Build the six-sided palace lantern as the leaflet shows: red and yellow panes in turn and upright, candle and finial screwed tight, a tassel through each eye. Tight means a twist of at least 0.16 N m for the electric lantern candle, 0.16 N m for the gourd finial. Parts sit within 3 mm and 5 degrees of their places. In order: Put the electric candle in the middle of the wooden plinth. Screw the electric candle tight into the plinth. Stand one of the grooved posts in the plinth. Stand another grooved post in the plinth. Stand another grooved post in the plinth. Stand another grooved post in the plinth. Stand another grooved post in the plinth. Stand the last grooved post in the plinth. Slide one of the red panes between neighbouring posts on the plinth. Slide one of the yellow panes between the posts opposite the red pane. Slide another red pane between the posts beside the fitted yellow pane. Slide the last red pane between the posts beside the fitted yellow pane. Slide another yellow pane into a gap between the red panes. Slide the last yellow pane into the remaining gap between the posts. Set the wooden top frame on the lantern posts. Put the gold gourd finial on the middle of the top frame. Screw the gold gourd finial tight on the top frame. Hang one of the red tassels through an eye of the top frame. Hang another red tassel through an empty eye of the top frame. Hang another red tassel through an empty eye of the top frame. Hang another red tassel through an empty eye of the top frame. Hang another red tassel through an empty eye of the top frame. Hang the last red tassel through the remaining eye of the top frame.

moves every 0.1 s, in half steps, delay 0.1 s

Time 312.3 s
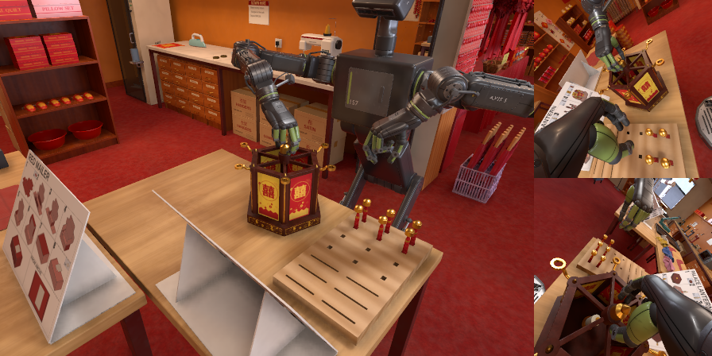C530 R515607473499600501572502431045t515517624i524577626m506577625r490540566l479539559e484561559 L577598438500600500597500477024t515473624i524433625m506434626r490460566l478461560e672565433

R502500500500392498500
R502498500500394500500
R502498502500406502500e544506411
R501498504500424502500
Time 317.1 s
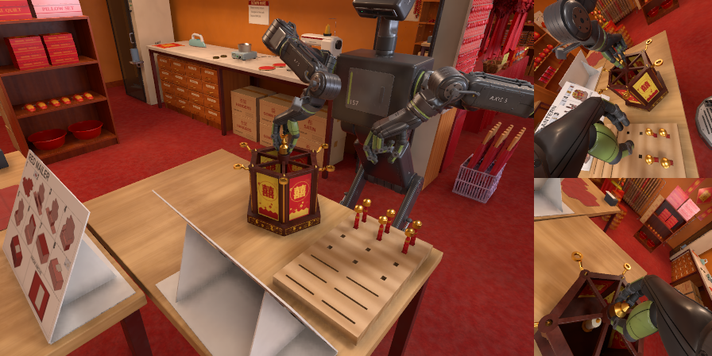C530 R516607473500600501420499559019t518529624i526565626m505560624r490543556l478542551e513537527 L577598438500600500597500477024t515473624i524433625m506434626r490460566l478461560e672565433

R499500504500428500500t498490500i500511499m500513500r500498502l500499502
R499500504500406498500t498487500i498512499m501517500r500499503l500499503e468480551
R497498504500396498500t499491500i498508499m501511501r500498507l501497504
R497496504500392500500t499497500i498502500m501504501r500500505l501499505
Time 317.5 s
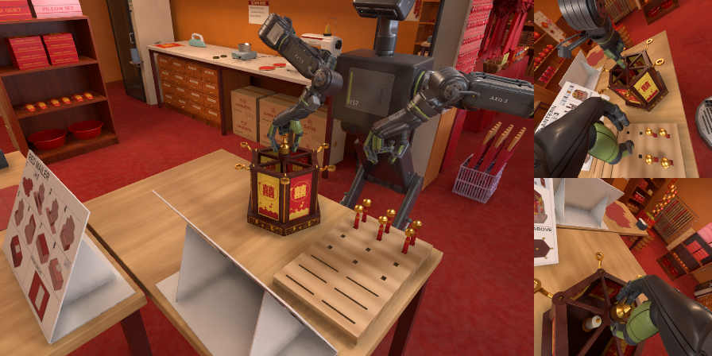C530 R516608473500600501400500506043t515518624i525577626m505576624r490542558l478540553e506533537 L577598438500600500597500477024t515473624i524433625m506434626r490460566l478461560e672565433

R499498504500392500500m501499501r500500502e446502579
R502498502500392500500t500501500r500500502l500501503
R500498502500392500500r500500502l500500502e444526587
R500498502500394498500
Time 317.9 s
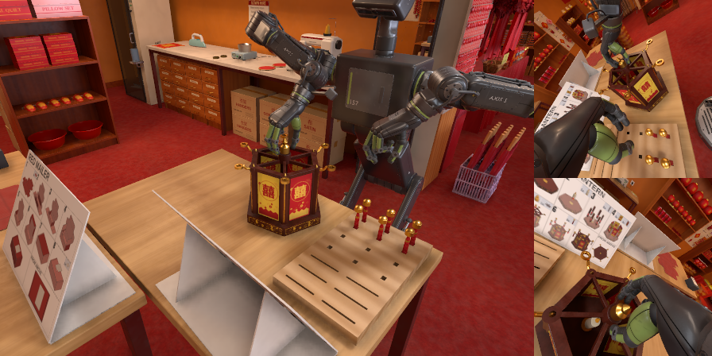C530 R516608473499600502426500432045t515517624i524577626m506577626r490541563l478540558e494536555 L577598438500600500597500477024t515473624i524433625m506434626r490460566l478461560e672565433

R499498504500402498500r500500502e458538569
R498498502498412498500l501500501
R498498502498422498500r500499501
R500500502500426498500r500499501
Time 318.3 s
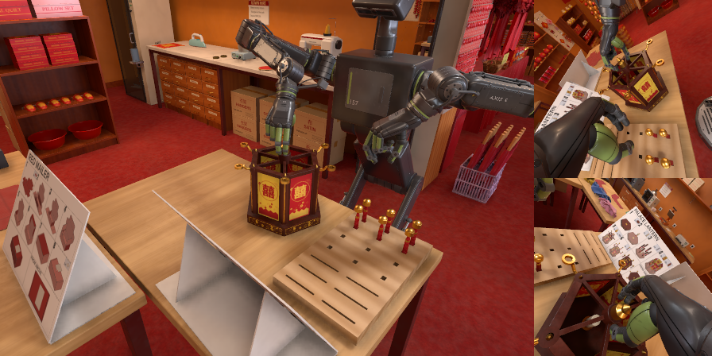C530 R515608473499600501487501401045t515517624i524577626m506577626r490541565l479539559e487544567 L577598438500600500597500477024t515473624i524433625m506434626r490460566l478461560e672565433

R500498500500426500500
R500498500500426500500
R498498502500420500500
R500498502500416498500
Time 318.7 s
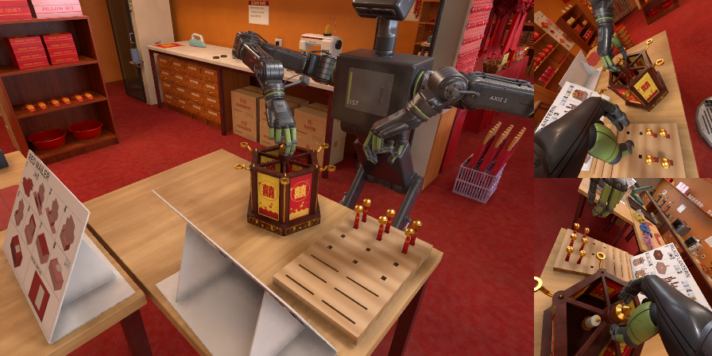C530 R515608473499600501541502409045t515517624i524577626m506577626r490540566l479539560e483555566 L577598438500600500597500477024t515473624i524433625m506434626r490460566l478461560e672565433

R502498502500408498500
R502498502500400500500e514536431
R502500502500396500500
R502498500500392500500
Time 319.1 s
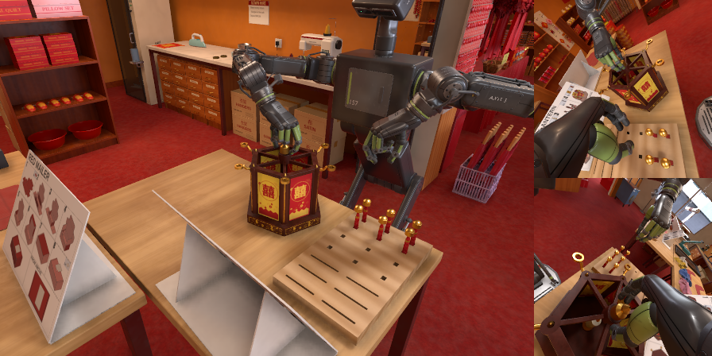C530 R515607473500600501590501456045t515517624i524577626m506577626r490540566l479539560e486564552 L577598438500600500597500477024t515473624i524433625m506434626r490460566l478461560e672565433

R502498500500398500500e545508407
R502498502500416502500
R501498504500442502500
R501500504502472502500
